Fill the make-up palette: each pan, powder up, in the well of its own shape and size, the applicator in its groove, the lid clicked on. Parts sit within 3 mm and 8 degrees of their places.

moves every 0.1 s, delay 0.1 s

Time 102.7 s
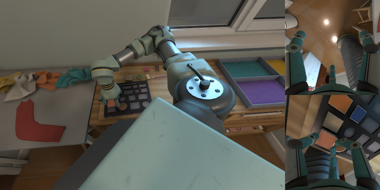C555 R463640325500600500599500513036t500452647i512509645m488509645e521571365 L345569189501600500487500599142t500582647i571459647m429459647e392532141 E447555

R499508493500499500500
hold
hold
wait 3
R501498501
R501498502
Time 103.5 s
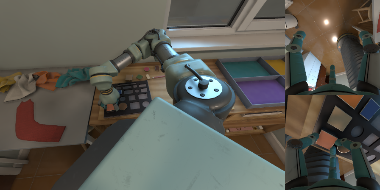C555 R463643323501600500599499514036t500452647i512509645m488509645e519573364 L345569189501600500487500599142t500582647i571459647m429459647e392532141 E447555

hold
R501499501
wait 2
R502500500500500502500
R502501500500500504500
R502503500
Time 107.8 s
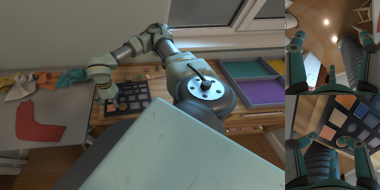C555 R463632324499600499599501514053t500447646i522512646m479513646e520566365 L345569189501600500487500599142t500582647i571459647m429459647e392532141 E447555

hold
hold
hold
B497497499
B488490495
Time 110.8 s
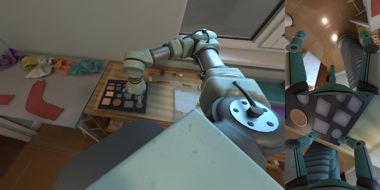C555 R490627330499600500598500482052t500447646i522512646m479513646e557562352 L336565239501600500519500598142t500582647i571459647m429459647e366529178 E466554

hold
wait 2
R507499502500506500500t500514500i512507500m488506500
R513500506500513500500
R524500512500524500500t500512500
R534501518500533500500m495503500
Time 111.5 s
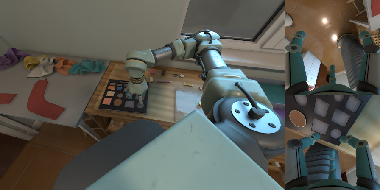C555 R493627331500600500596500474058t500459646i531518646m470517647e562562350 L336565240501600500520500598142t500582647i571459647m429459647e365529180 E466554

R547502525500539500500
R558503530500542500500
R566504535501542500500
R570504538501542500500
R572504539500542500500
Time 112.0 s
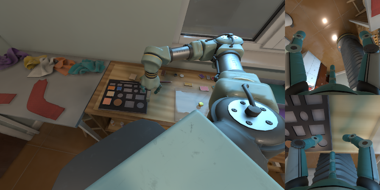C555 R513628342499600500569500428061t500462646i534519646m467519647e586562341 L336565240500600500520500598142t500582647i571459647m429459647e365529180 E466554

R573504539500542500500
R573505539500542500500
R573505539500542499500
R573505539500542499500
R573505539501543499500
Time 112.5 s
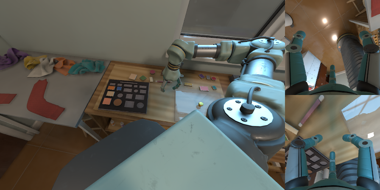C555 R541630358499600500517500402061t500462646i534519646m467519647e605557327 L336565240500600500520500598142t500582647i571459647m429459647e365529180 E466554

R574505539501543499500
R573505539501542500500
R573506539500542500500
R572507539500542500500
R568507537500542499500
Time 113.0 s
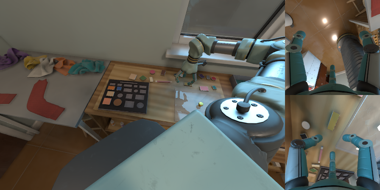C555 R570633374499600500459500409061t500462646i534519646m467519647e611554320 L336565240500600500520500598142t500582647i571459647m429459647e364529180 E466554

R563507533501542499500
R553507528501541499500
R543507522501539499500
R530507515501531499500
R519505509501523500500
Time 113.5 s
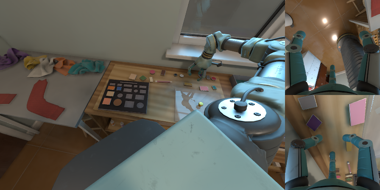C555 R591636386500600500419500441061t500462646i534519646m467519647e610556321 L336565240500600500520500598142t500582647i571459647m429459647e364529180 E466554

R510503504500513500500
R504501501
hold
hold
hold
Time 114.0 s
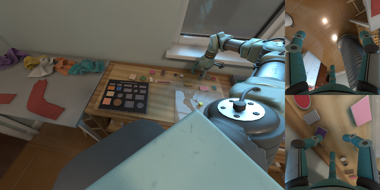C555 R596638389500600500409500459061t500462646i534519646m467519647e608557323 L336565240500600500520500598142t500582647i571459647m429459647e364529180 E466554

hold
hold
R500498498
R499498498
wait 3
Rt500488500i491495500m509495500
Rt500474500i489494501m511494501
Ri489494501m511493501
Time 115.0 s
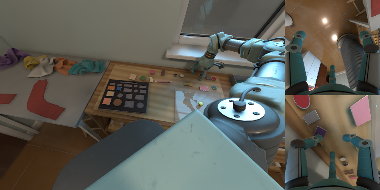C555 R596638388500600500409500459060t500456647i530517646m470517647e609557323 L336565240500600500520500598142t500582647i571459647m429459647e364529180 E466554

Rt500483500i490494500m510494500
hold
Rt500496500m504498499
hold
hold
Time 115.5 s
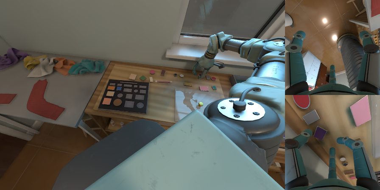C555 R596638388500600500409500459057t500433647i518510647m482510647e609557323 L336565240500600500520500598142t500582647i571459647m429459647e364529180 E466554

hold
R500502500
R500506500501500500500
R500510500
R501512500
R501512500
R501511499
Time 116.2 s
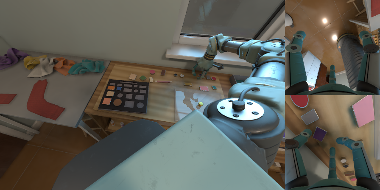C555 R596642389500600500409500459057t500433647i518510647m482510647e608558323 L336565240500600500520500598142t500582647i571459647m429459647e364529180 E466554

R500507499
hold
hold
hold
Rt500513500i497498500m503498500
Rt500533500
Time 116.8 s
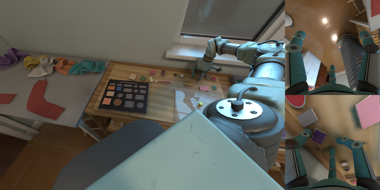C555 R596644389500600500409500459056t500433647i518510647m482510647e607559324 L336565240500600500520500598142t500582647i571459647m429459647e364529180 E466554

Rt500532500
Rt500522499
hold
Rt500505499
Rt500507499
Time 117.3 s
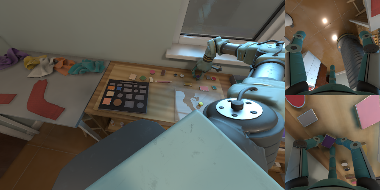C555 R596644389500600500409500459031t500465647i515509647m485509647e607559324 L336565240500600500520500598142t500582647i571459647m429459647e364529180 E466554

Rt500509499i499499500m501499500
Rt500510498m501498499
Rt500510497i499497499m501496499
Ri498495498m501494498
Ri498493498m502492498
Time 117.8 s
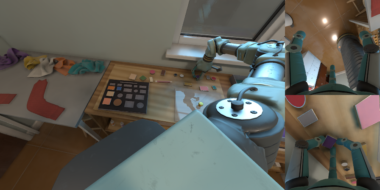C555 R596644389500600500409500459029t500469647i515511647m485511647e607559324 L336565240500600500520500598142t500582647i571459647m429459647e364529180 E466554

hold
hold
R499493498
R496486497500499500500
R487478494500496500500
R475472490500492500500
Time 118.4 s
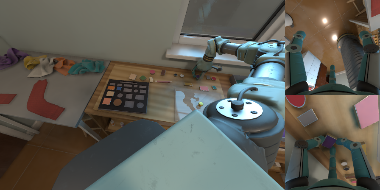C555 R596642389500600500409500459029t500468647i515510647m485509647e608558323 L336565240500600500520500598142t500582647i571459647m429459647e364529180 E466554

R459470485500487500500
R444471480500483500500
R432475475500480500500
R425479473500479500500
R422485471500479500500e487503515
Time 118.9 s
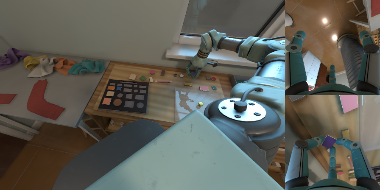C555 R576632382500600501419501441029t500468647i515510647m485509647e609555322 L336565240500600500520500598142t500582647i571459647m429459647e364529180 E466554

R420489471500479500500e480504522
R419492471500479500500e473508526
R419495471499479500500e469509529
R420498470499479500500e462512532
R420501470499479500500e457514533
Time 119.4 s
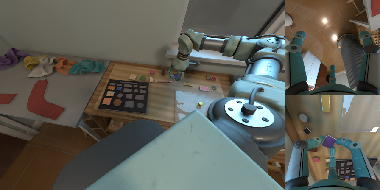C555 R544628371501600501440501420029t500468647i515510647m485509647e599558332 L336565240500600500520500598142t500582647i571459647m429459647e364529180 E466554

R420504471500479500500
R421507471500479501500
R425511473500478501500
R432514475499479501500
R445517479500479500500
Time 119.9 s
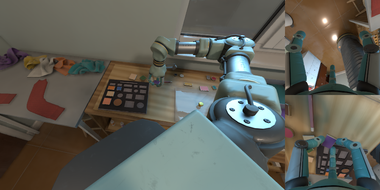C555 R513631360500600500466501406029t500468647i515510647m485509647e579565344 L336565240500600500520500598142t500582647i571459647m429459647e365529180 E466554

R458518484500481500500
R474517489500484501500
R486514494500488501500
R495509497
hold
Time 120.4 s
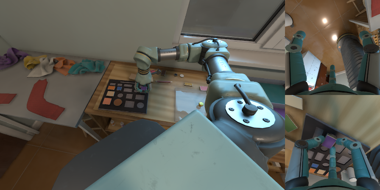C555 R499638354500600500488500401029t500468647i515510647m485509647e568569347 L336565240500600500520500598142t500582647i571459647m429459647e365529180 E466554

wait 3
R501499499
hold
R501500499500500499500
R501501499501501499500
R501502499
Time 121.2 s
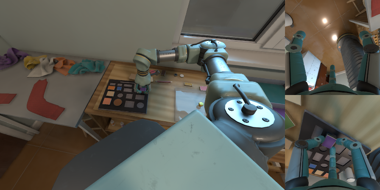C555 R498639354500600500490500401029t500468647i515510647m485509647e568569347 L336565240500600500520500598142t500582647i571459647m429459647e365529180 E466554

R501503499
R501503499
R501503499
R501503500
R501503500
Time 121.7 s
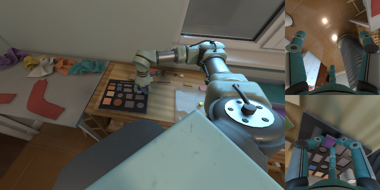C555 R498640354501600501489501401029t500468647i515510647m485509647e567570347 L336565240500600500520500598142t500582647i571459647m429459647e365529180 E466554

hold
Rt500500499i500499500m500499500
Ri501498500m500498500
Ri501497500
Rt500503499i501496499m500497499
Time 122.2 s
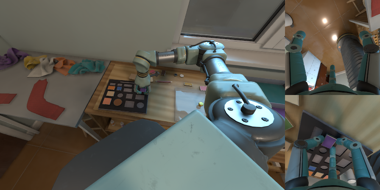C555 R498641354501600501489501401030t500466647i515509647m485509647e567571347 L336565240500600500520500598142t500582647i571459647m429459647e365529180 E466554

Rt500505499i501496499
Rt500496500i509502500m491503500
Rt500492499i511505499m489504499
Rt500489499i510506499m489505499
Rt500495499i509508500m489507500
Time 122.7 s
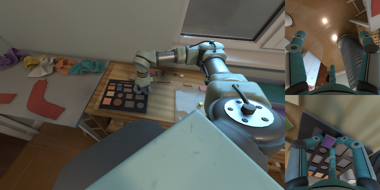C555 R498641354501600501489501401043t500461646i522511646m479511645e567571347 L336565240500600500520500598142t500582647i571459647m429459647e365529180 E466554

Rt500502500i503505501m494506502
Rt500505501i496500502m501504503
Ri490497502m511499502
Rt500502501i491496502m511499502
Ri491496501m511499501
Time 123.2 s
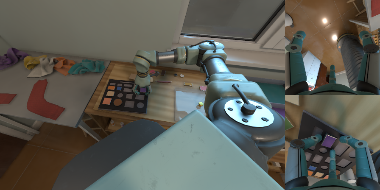C555 R498641354501600501489501401045t500461646i521514648m477515647e567570347 L336565240500600500520500598142t500582647i571459647m429459647e365529180 E466554

Ri491494500m511495500
Ri493494499m507494499
R502502500i498495497m502493498
Ri508500498m493495498
hold
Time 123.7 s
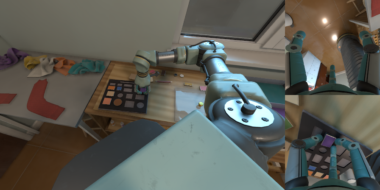C555 R498641354501600501489501401028t500462647i513507646m488508646e567571347 L336565240500600500520500598142t500582647i571459647m429459647e365529180 E466554

Ri506505501m489507501
Rm490511501
Ri501505502m490514502
R501498499i502507502m491514502
R501497499i502508503m495509503
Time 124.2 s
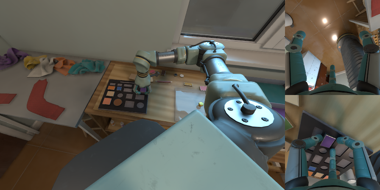C555 R498641354501600501489501401043t500462647i519511647m477517646e567570347 L336565240500600500520500598142t500582647i571459647m429459647e365529180 E466554

Ri503507502m501501503
Ri503502501m506492502
Ri502498500m507490499
Ri502493499m506490498
R501499500500500500500i500489497m507487495
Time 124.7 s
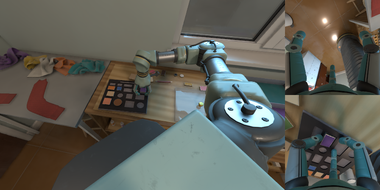C555 R498641354501600501489501401047t500462647i522516648m477519650e567570347 L336565240500600500520500598142t500582647i571459647m429459647e365529180 E466554

Ri498494498
Ri498500499
Rt500501500i500504500m504488495
Rm502485495
Ri501502500m501482494
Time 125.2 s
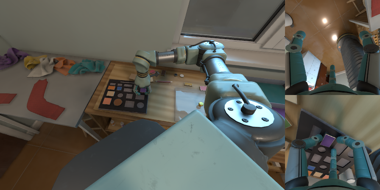C555 R498641354501600500490500401042t500462647i521510646m479514647e567570347 L336565240501600500520500598142t500582647i571459647m429459647e365529180 E466554

Rm500496499
R501499500m499508503
Rm499518505
Rm499512503
Rm499503501
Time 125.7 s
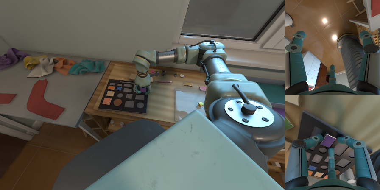C555 R498641354501600501489501401042t500462647i521512646m479514647e567570347 L336565240500600500520500598142t500582647i571459647m429459647e365529180 E466554

Rm499497499
Rm500496499
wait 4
R502499500
hold
hold
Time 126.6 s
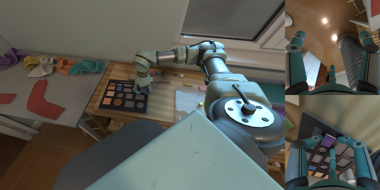C555 R499641354501600501489501401042t500462647i521512646m479513646e568570347 L336565240500600500520500598142t500582647i571459647m429459647e365529180 E466554

hold
Rt500505499i494497500m506496500
hold
Rt500505500i494497500
hold
Rt500503501i497499500m502499500
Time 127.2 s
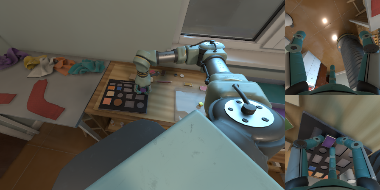C555 R499641354501600501489501401031t500467647i516509647m484509647e568570347 L336565240500600500520500598142t500582647i571459647m429459647e365529180 E466554

Rt500503500i497498500m503498500
Rt500504499m504498499
Rt500504498i498497500m504497499
Rt500505498
Rt500505498i500497499m501497499
hold
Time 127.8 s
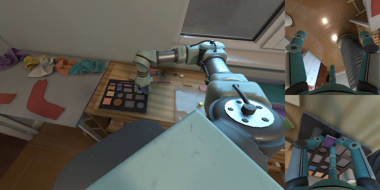C555 R499640354501600501489501401026t500468646i514509647m487508646e568570347 L336565240500600500520500598142t500582647i571459647m429459647e365529180 E466554

hold
R501501499498500499500
R501500499496500498500
hold
R501501499
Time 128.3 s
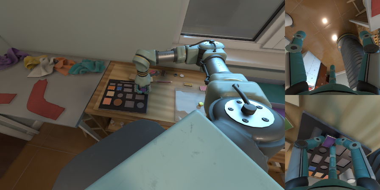C555 R499640354502600499489499401026t500468646i514508646m488508646e567570347 L336565240500600500520500598142t500582647i571459647m429459647e365529180 E466554

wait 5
R501500498
R501499498499500500500
R501499498498500500500
R502499498
R501500498498500500500
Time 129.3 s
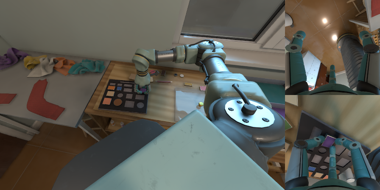C555 R499640354503600497489497401026t500468646i514508646m488508646e566570348 L336565240500600500520500598142t500582647i571459647m429459647e365529180 E466554

R501501498
R501502498
R501503498t500500501i501501500m497501501
Ri502502501m494502502
Rt500501501i503503501m492504503
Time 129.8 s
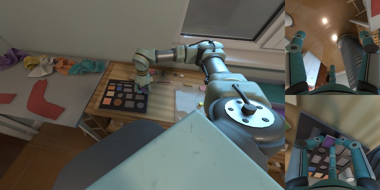C555 R499641354503600495489496401027t500467647i514508646m487508646e566570348 L336565240500600500520500598142t500582647i571459647m429459647e365529180 E466554

Rt500503500i504503501m491503502
Rt500504499i501500500m494502501
Rt500505499i499499500m499499500
Rt500505498m504497498
Rt500497500i506503500m497502498
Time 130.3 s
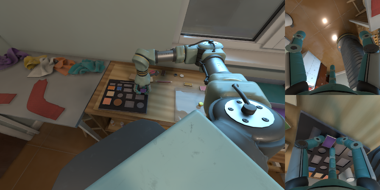C555 R499641354503600496489496401033t500468647i516510647m480511648e566570348 L336565240500600500520500598142t500582647i571459647m429459647e365529180 E466554

Rt500492500i509504498m493504498
Rt500489501m492505498
Rt500486501i505502499m496503500
Rt500487502i500500501m501499501
Rt500491502i498499501m503498501
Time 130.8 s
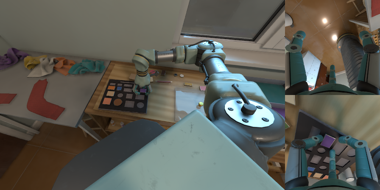C555 R499641353503600496489496401049t500460646i524514646m475515645e566570348 L336565240500600500520500598142t500582647i571459647m429459647e365529180 E466554

Rt500500502i497499501m504498501
Rt500511501m504497501
Rt500520498m505497501
R502501499t500526495m506495501
Rt500524493
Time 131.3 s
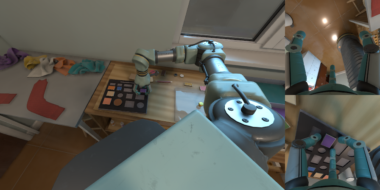C555 R499641354502600496489496401042t500462648i522513647m480512647e566570348 L336565240500600500520500598142t500582647i571459647m429459647e365529180 E466554

Rt500522491m501498500
Rt500518492m496499499
Rt500514492m492500498
Rt500511493m489499498
R501496495t500507495i500498500m487498499
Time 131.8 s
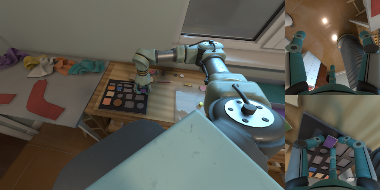C555 R499641354502600496489496401039t500467645i521513647m480513645e567570347 L336565240500600500520500598142t500582647i571459647m429459647e365529179 E466554

R502490496500499499500t500505498m489497501
R510486498501495500500t500491505i500499500m505501502
R521484501501490500500t500486507
R537486504500482501500t500491504i500501500
R552489505500475501500t500498500
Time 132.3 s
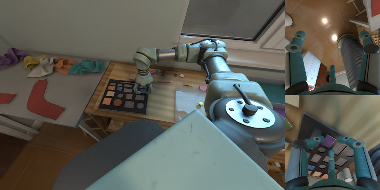C555 R502638354503600496495496400044t500462648i522512647m476513647e571567347 L336565240501600500520500598142t500582647i571459647m429459647e365529180 E466554

R568491506500470501500
R578493506501468501500t500501499
R585494506501467500500
R587495507501467500500
R588497507500467500500
